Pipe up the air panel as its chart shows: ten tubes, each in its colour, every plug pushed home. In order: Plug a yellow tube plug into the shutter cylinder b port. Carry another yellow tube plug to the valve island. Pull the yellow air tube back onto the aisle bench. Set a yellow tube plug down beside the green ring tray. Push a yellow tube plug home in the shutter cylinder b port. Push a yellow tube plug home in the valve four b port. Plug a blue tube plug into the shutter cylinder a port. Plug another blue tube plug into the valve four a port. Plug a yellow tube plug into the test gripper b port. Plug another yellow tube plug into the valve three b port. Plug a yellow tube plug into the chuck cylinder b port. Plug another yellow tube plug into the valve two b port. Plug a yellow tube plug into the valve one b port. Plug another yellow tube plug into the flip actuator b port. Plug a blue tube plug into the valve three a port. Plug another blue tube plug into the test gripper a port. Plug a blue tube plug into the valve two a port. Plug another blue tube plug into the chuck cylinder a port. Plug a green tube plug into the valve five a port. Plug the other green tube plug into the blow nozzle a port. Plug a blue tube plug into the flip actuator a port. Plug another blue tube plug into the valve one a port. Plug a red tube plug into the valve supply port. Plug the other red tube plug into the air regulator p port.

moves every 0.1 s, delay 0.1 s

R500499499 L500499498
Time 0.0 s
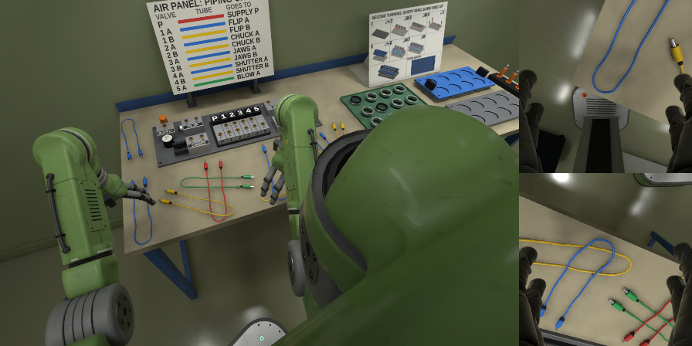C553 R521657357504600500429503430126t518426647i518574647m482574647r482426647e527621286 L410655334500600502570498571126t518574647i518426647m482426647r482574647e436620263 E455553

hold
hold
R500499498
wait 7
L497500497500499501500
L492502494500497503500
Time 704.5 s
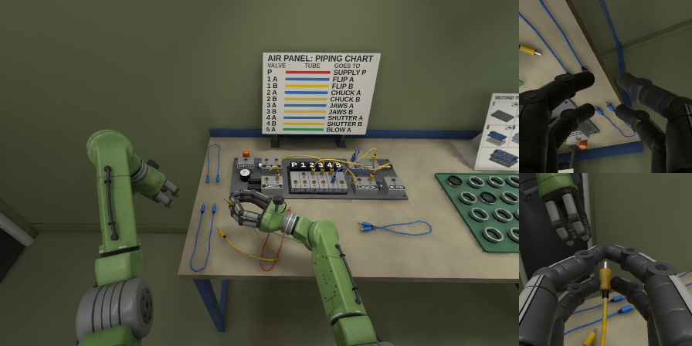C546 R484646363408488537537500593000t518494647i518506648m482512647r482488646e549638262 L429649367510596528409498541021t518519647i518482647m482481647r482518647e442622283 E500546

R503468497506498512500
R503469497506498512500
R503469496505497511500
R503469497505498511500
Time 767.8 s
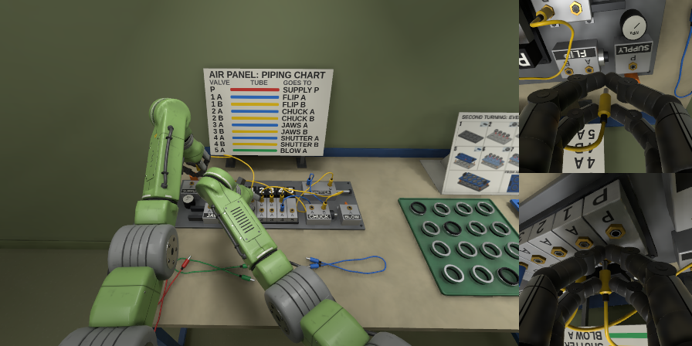C546 R492673382529585545413503549000t518494647i518506648m482511646r482488646e519625288 L449647392501597526401498512000t518505646i518493646m482488647r482511647e451610304 E500546

R502498500
R502498500
hold
hold
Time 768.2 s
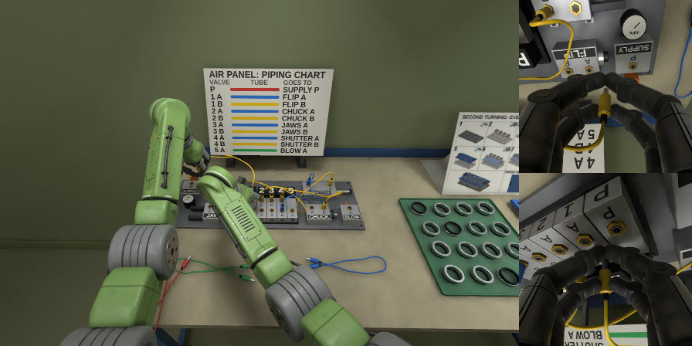C546 R493672382528585545413504549000t518494647i518506648m482511647r482488646e520625288 L449647392501597526401498512000t518505646i518493646m482488647r482511647e451610304 E500546

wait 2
R500500498
R500501498
R501503498
R501503499
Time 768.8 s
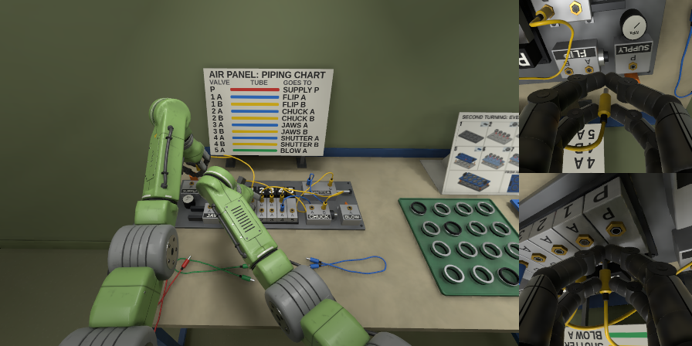C546 R492673382528585545413504549000t518494647i518506648m482511647r482488646e520625288 L449647392501597526401498512000t518505646i518493646m482488647r482511647e451610304 E500546

R501503499
hold
hold
R502501498498500502500
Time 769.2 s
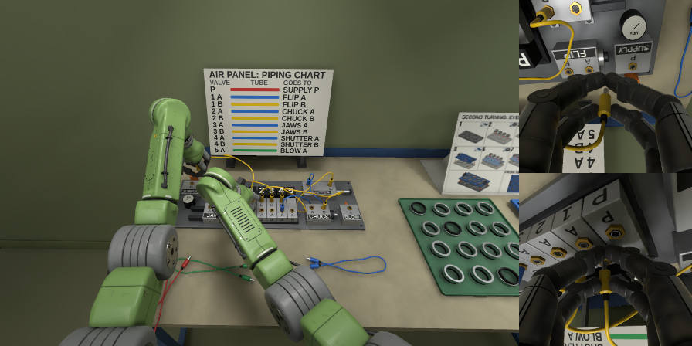C546 R492673382529585545413503549000t518495647i518506648m482511647r482488646e520625288 L449647392501597526401498512000t518505646i518493646m482488647r482511647e451610304 E500546

R501501497495500503500
R501501497494500504500
R501501497494500504500
R501502497495500503500
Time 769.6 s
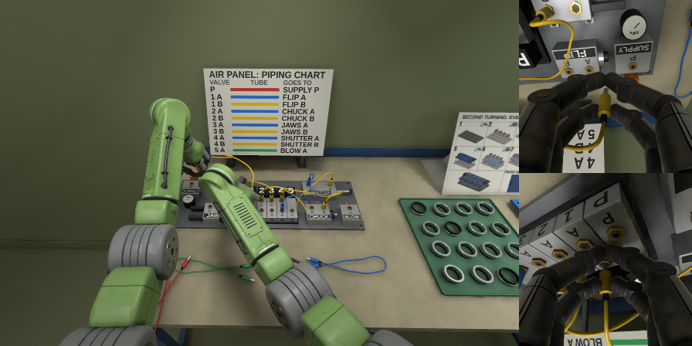C546 R492673381526588541413503549000t518494647i518506648m482511647r482488646e520624289 L449647392501597526401498512000t518505646i518493646m482488647r482511647e451610304 E500546

R501503498
hold
hold
hold
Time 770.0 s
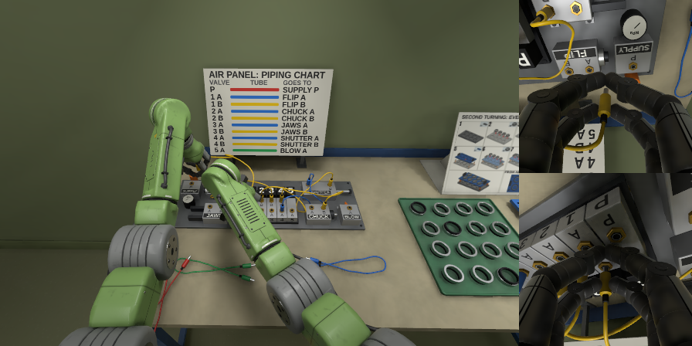C546 R492673381523590537413502549000t518494647i518505648m482510646r482488646e520623291 L449647392501597526401498512000t518505646i518493646m482488647r482511647e451610304 E500546

hold
R501503498498499501500
R501502498496499502500
R501501499495499502500
